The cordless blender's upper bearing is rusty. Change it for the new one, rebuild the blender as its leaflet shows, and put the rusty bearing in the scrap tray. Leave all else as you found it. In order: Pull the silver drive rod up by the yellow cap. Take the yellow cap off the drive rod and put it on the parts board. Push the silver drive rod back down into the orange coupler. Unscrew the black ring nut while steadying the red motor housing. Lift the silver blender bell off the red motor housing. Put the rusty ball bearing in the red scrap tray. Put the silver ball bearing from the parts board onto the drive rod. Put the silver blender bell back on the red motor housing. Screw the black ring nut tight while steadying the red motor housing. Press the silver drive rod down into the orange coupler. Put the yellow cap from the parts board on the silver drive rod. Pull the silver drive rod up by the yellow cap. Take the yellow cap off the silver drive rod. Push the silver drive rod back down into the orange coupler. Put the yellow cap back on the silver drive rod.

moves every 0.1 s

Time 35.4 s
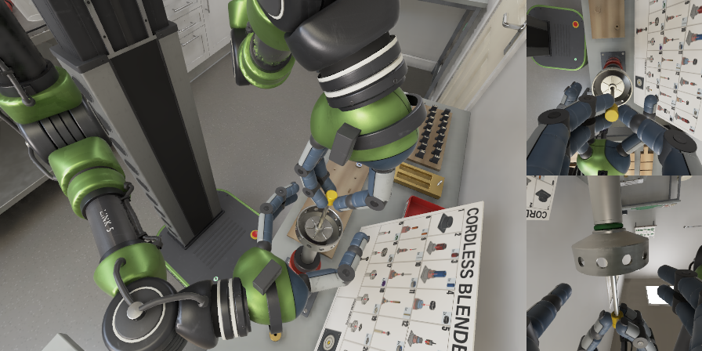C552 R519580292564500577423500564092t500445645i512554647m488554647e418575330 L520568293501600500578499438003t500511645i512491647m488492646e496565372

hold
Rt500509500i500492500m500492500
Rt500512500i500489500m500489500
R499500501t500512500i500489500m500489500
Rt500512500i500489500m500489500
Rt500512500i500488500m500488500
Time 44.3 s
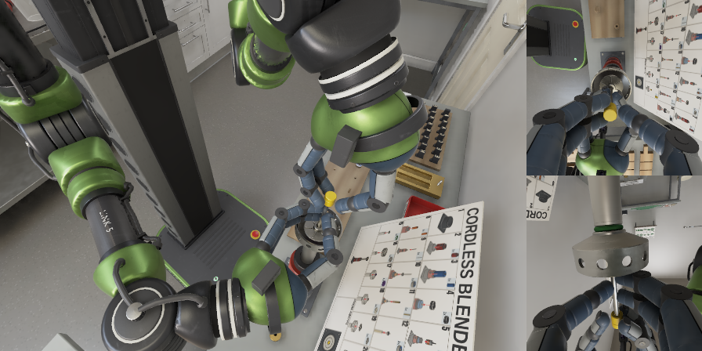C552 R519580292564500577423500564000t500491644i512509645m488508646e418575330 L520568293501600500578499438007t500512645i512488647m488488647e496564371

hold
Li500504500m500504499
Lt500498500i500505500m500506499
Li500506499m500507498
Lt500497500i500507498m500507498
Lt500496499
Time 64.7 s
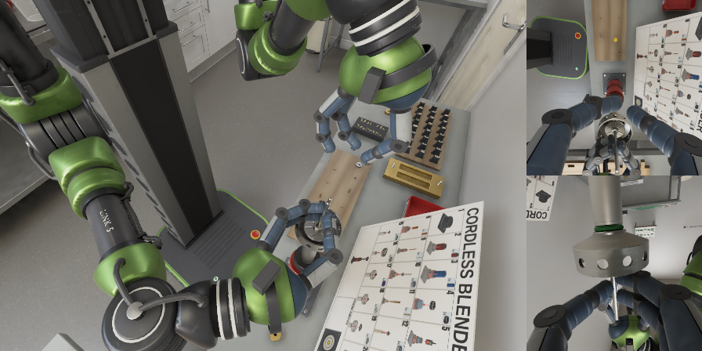C552 R519580292564500577423500564000t500491644i512509645m488508646e418575330 L529566312501600499580499440020t500522646i512499642m488471647e498569383

L472475452
L474486458
L479493468
L487497481
hold
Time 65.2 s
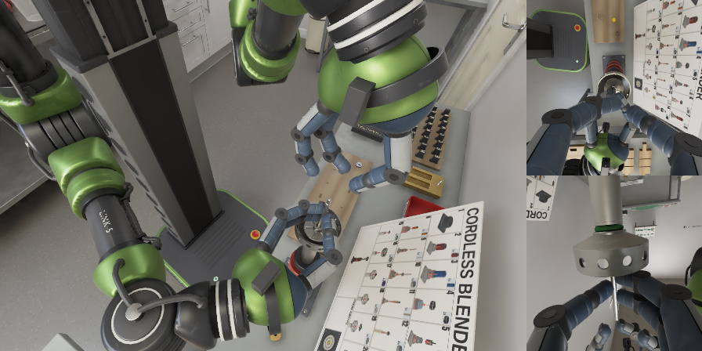C552 R519580292564500577423500564000t500491644i512509645m488508646e418575331 L520559296501600500578499438020t500522646i512499642m488471647e496563368

hold
hold
hold
hold
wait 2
L500500503
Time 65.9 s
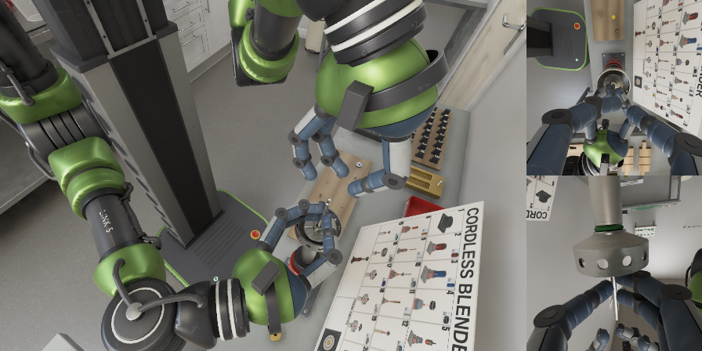C552 R519580292564500577423500564000t500491644i512509645m488508646e418575331 L520559295501600500579499438020t500522646i512499642m488471647e496562368

hold
hold
hold
Lt500499500i500496501m500501500
Lt500496500i500484505m500510500
L500500501t500498499i500486504m500502499
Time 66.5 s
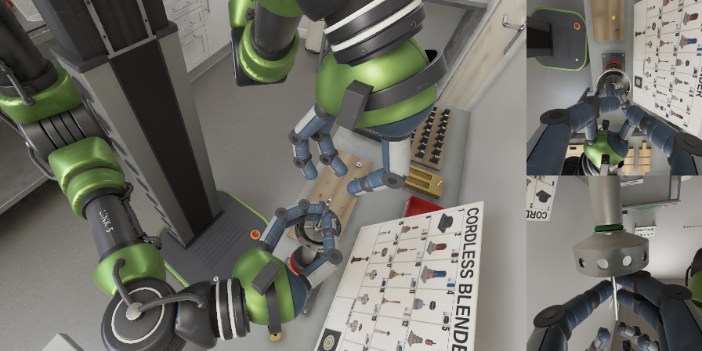C552 R519580292564500577423500564000t500491644i512509645m488508646e418575330 L520559295501600500579499438020t500521646i512495643m488473647e496563368

Lt500493498i500493502m500505499
Lt500499500i500495501m500505500
L500504501m500504501
L500511501m500504501
L500517501t500499500i500499500m500501500
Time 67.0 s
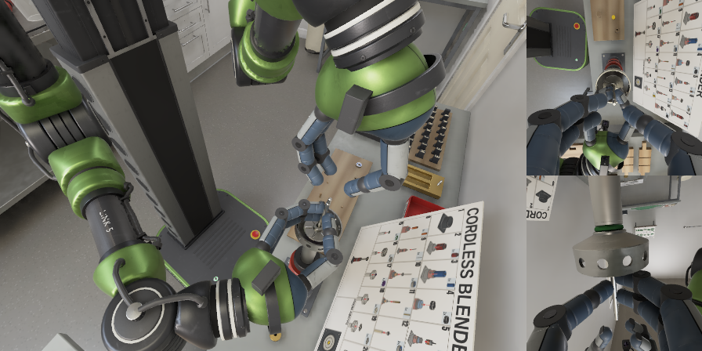C552 R519580292564500577423500564000t500491644i512509645m488508646e418575330 L520561295501600500579499438019t500518645i512484646m488480647e496563369

L500518502500500501500t500500501i500499500m500503499
L500517502
L500515502t500501500m500502500
L500511502
hold
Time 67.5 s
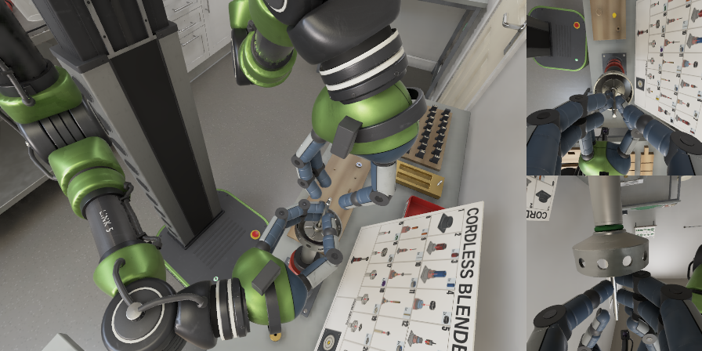C552 R519580292564500577423500564000t500491644i512509645m488508646e418575331 L520568295500600500579500438019t500518646i512483646m488482646e496565372

hold
hold
hold
L499501501
hold
hold
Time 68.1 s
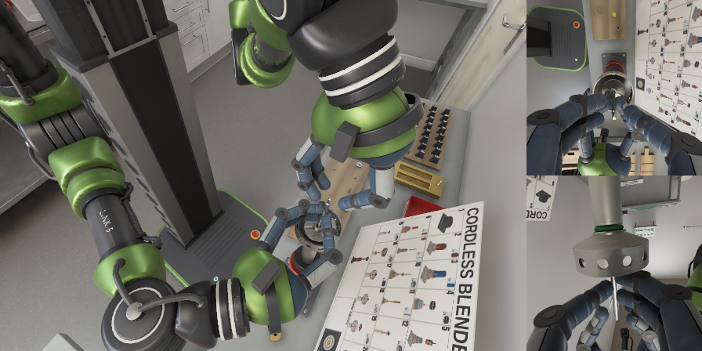C552 R519580292564500577423500564000t500491644i512509645m488508646e418575330 L520569295500600500579500438019t500519645i512483646m488482647e496565373

L500500502
L500500502
hold
hold
Lt500498501i500502501m500502501
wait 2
Lt500497500i500503500m500503500
Lt500496500i500503500m500504500
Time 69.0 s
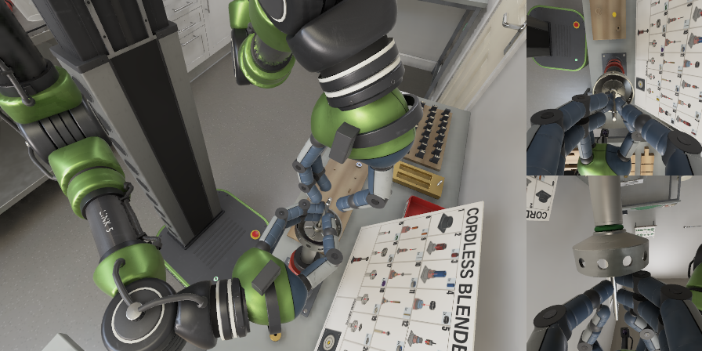C552 R519580292564500577423500564000t500491644i512509645m488508646e418575330 L520569295500600500579500438015t500516646i512485647m488484648e496565373

Li500503499m500504499
Lt500496500m500504499
Lt500496499m500504499
Lt500495499i500501500m500504499
Lt500496499m500504499
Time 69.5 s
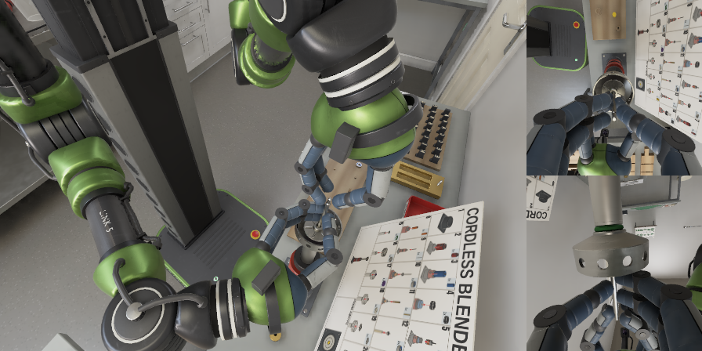C552 R519580292564500577423500564000t500491644i512509645m488508646e418575330 L520569295500600500579500438004t500510646i512488646m488490646e496565373

Lm500504499
hold
Lt500498499
Lt500497498m500503499
Lt500495497m500505498
Lt500494497
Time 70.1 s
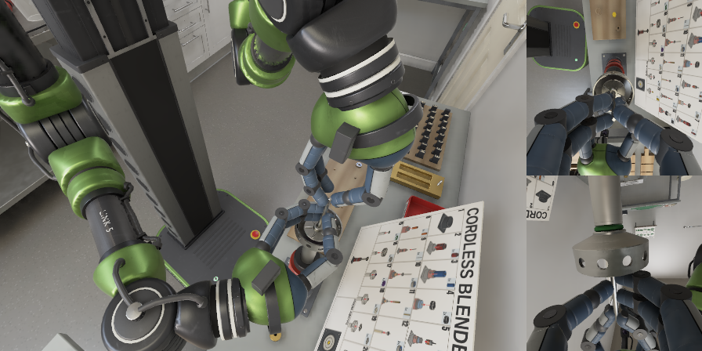C552 R519580292564500577423500564000t500491644i512509645m488508646e418575330 L520569295500600500579500438000t500508644i512489647m488493646e496565373

hold
Lt500496499
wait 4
Rt500516492m500483491
hold
hold
Rt500508496i500494497m500491496
Rt500501500i500499500m500500501
Rt500499500i500502500m500502500
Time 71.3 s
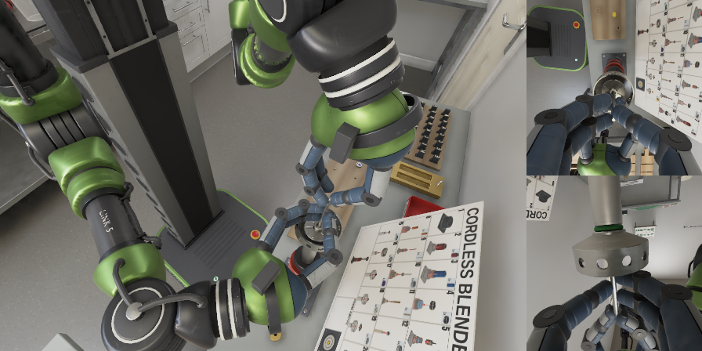C552 R519580292564500577423500564001t500490644i512509645m488509646e418575331 L520569295500600500579500438000t500507644i512489647m488493646e496565373

Rt500497500i500503500m500503500
Rt500496500i500504500m500503500
Rt500491500i500508500m500509500
Rt500484501i500516501m500517501
Rt500477501i500523501m500523501
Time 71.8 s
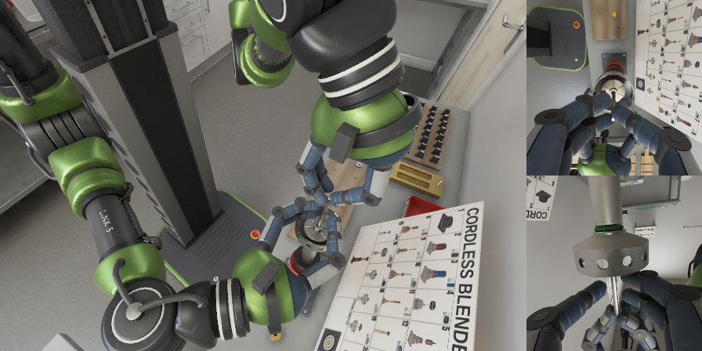C552 R519580292564500577423500564020t500481645i512518646m488518646e418575330 L520569295500600500579500438000t500506644i512489647m488493646e496565373

Rt500473500i500527501m500526500
Rt500472500i500529500m500528500
Rt500479500m500521500
Rt500488500
Rm500506499
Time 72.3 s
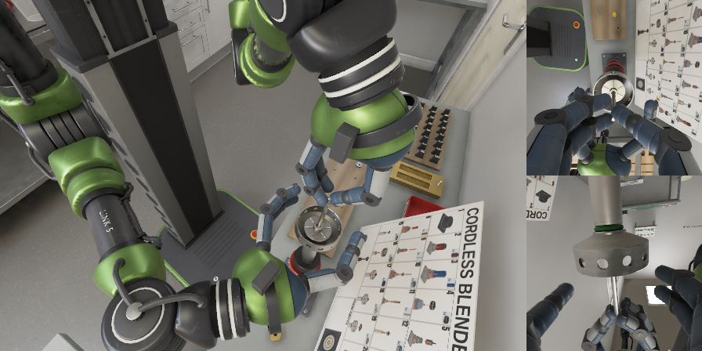C552 R519580292564500577423500564089t500446646i512552647m488552647e418575330 L520569295500600500579500438000t500506644i512489647m488493646e496565373

Ri500502500
hold
hold
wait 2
R496499497
R489499490
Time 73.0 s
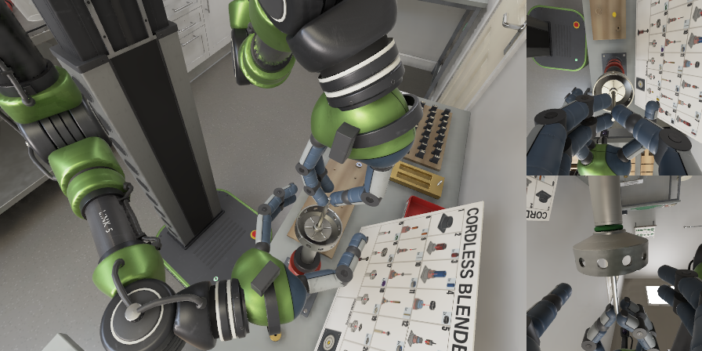C552 R518580292564500577423500564092t500445646i512554647m488554646e418575330 L520569295500600500579500438000t500506644i512489647m488493646e496565373

R479501480500502500500
R467504471500506500500
R463516469499509501500
R465534473498510502500
R474551483496509504500
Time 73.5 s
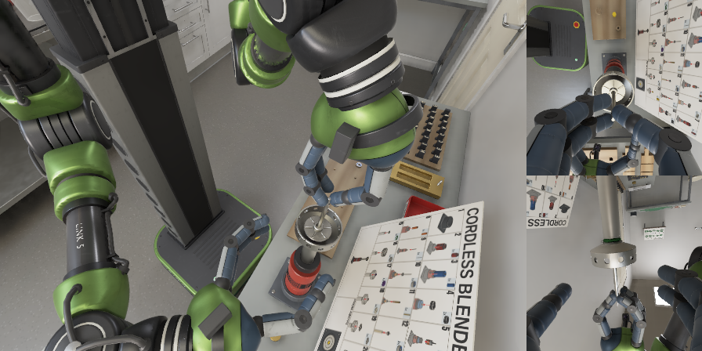C552 R507587280571502570430500571092t500445646i512554647m488554646e418575331 L520569295500600500579500438000t500506644i512489647m488493646e496565373

R485564493495507505500
R493570500495504506500 L500501501
R499572504495502506500 L500503501
R504569506495499505500 L500506502
R511565509496494504500 L500507502
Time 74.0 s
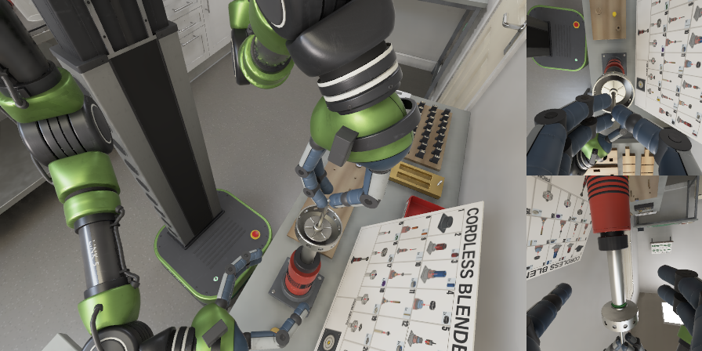C552 R505615280573511567432500574092t500445646i512554647m488554646e419575330 L520570295500600500579500438000t500506644i512489647m488493646e496566374

R517559511497488503500 L500507502
R523550512498484502500 L500507501
R525540513498482502500 L500507501
R525530514498482501500 L500508501
R521520514499483501500 L500507502
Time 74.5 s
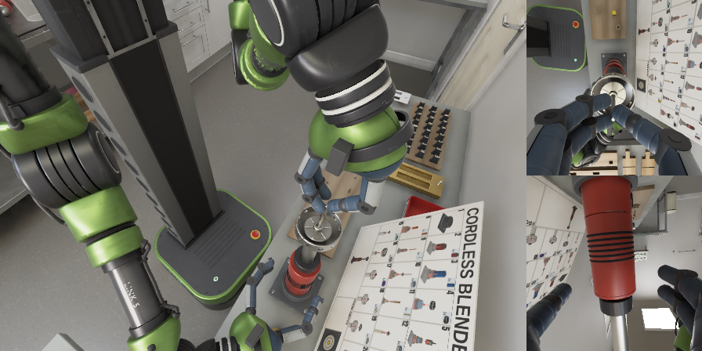C552 R513633285557513581418501557092t500445646i512554647m488554646e430573310 L520573295500600500579500438000t500506644i512489647m488493646e495566375

R517510515499484501500 L500507502
R513504515499485501500 L499506502
R511501515499486500500
R510500514500487500500
R510499512500488500500
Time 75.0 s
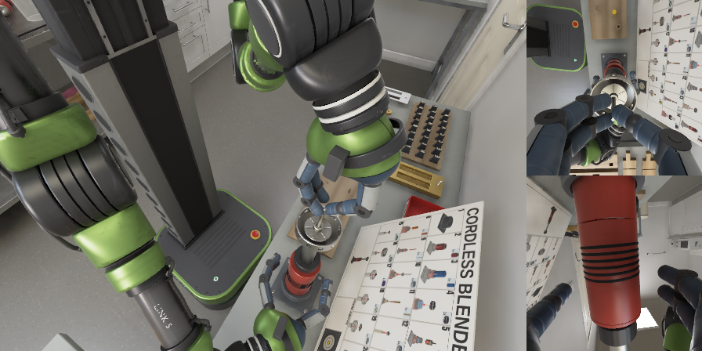C552 R518635291540514591408500540092t500445646i512554647m488554646e441567298 L520575295500600500578500438000t500506644i512489647m488493646e495567377

R508499509500491500500
hold
R501499504 L500499502
hold
hold
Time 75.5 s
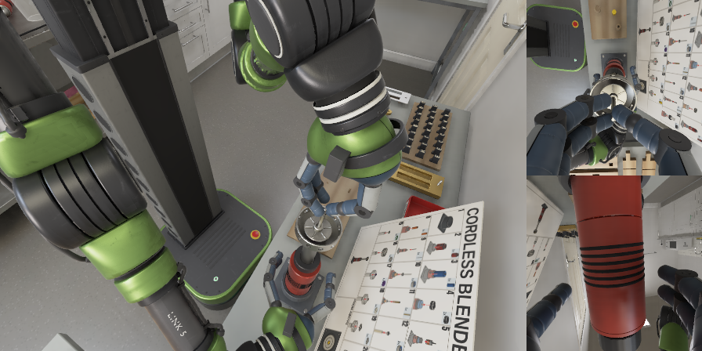C552 R520635292534514593406501534092t500445646i512554647m488554646e447564293 L520575295500600500579500438000t500506644i512489647m488493646e495567377

hold
hold
L501501501
L500503501
L500505502
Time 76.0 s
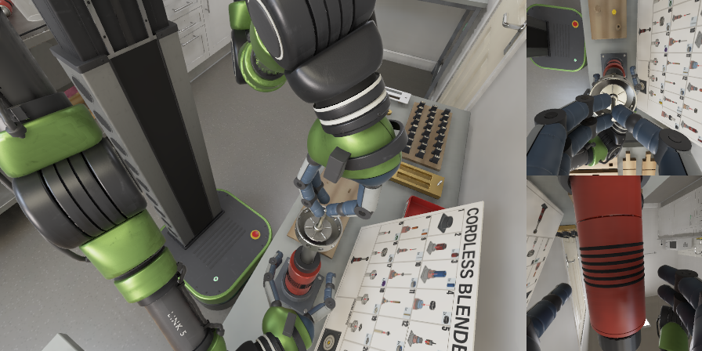C552 R520635292534514593406500534092t500445646i512554647m488554646e447564293 L520576295500600500579500438000t500506644i512489647m488493646e495567377

L499505502
L499505502
L500505502
L500506502
L500506502
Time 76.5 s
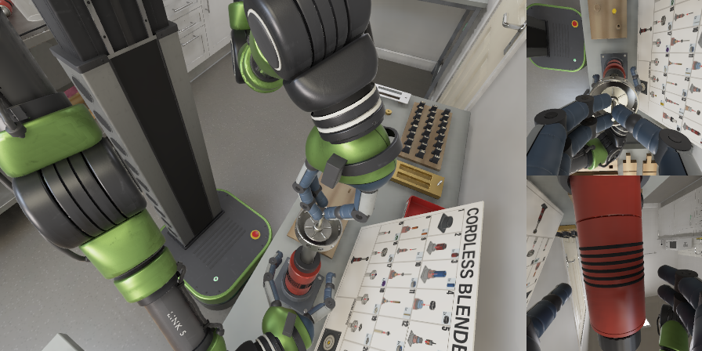C552 R520635292534514593406500534092t500445646i512554647m488554646e447564293 L520578295500600500579500438000t500506644i512489647m488493646e495568378

L500506501
L500505501
L500506501
L500506502
L500507502
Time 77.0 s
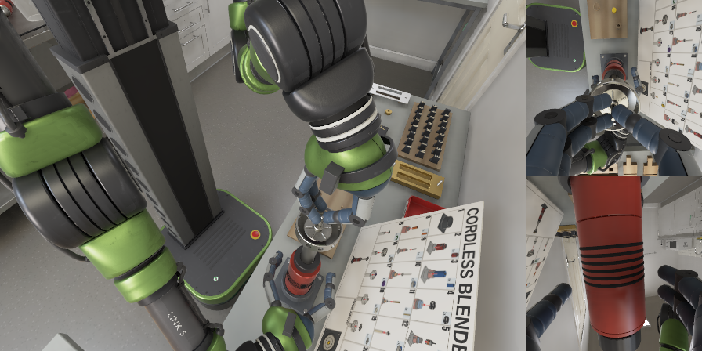C552 R520635292534514593406501534092t500445646i512554647m488554646e447564293 L520581295500600500578500438000t500506644i512489647m488493646e495568379

L500507502
L500507502
L500507502
hold
hold
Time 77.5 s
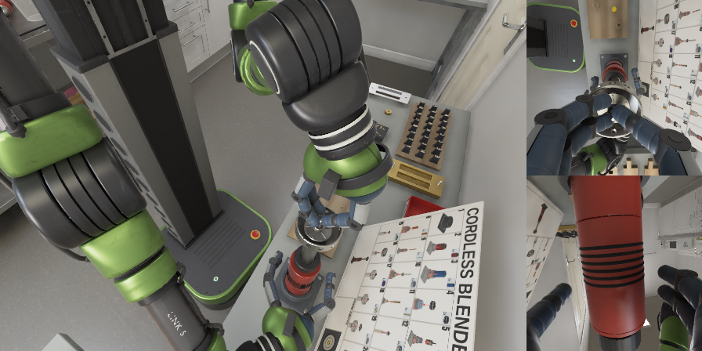C552 R520635292534514593406500534092t500445646i512554647m488554646e447564293 L520584295500600500579500438000t500506644i512489647m488493646e494569381

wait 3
L500500501
L500501501
L499502501
L499503501
hold
L500502502
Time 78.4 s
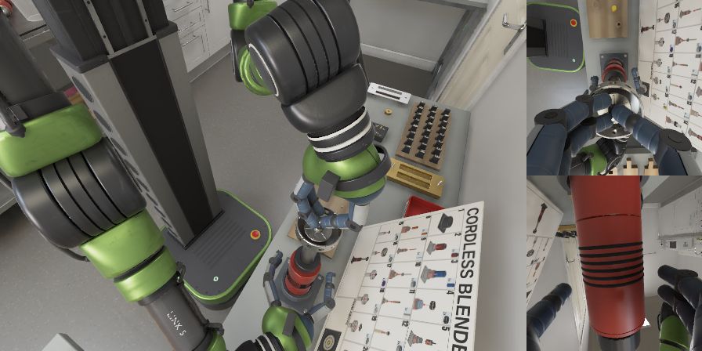C552 R519635292534514593406501534092t500445646i512554647m488554646e447564293 L520584295500600499579500438000t500506644i512489647m488493645e494569381

L500500501
hold
L500500501
hold
L500500502
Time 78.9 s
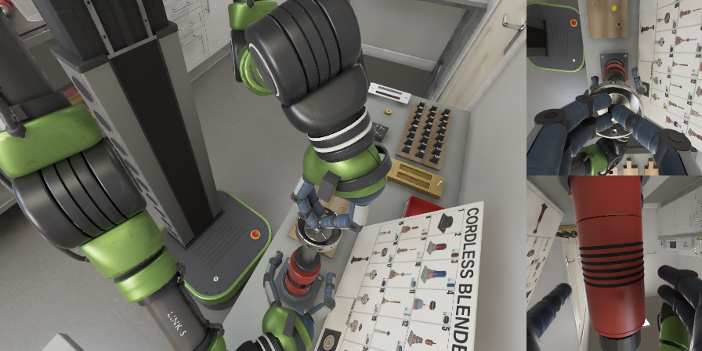C552 R520635292534514593406501534092t500445646i512554647m488554646e447564293 L520584295500600500579500438000t500506644i512489647m488493645e494569381

hold
hold
R499499501t500502500i500498500m500497500 Lt500500499m500503499
Rt500504500i500495500m500495500 L500499502t500500499m500501500
Rm500495500 L500498502t500501500m500499500
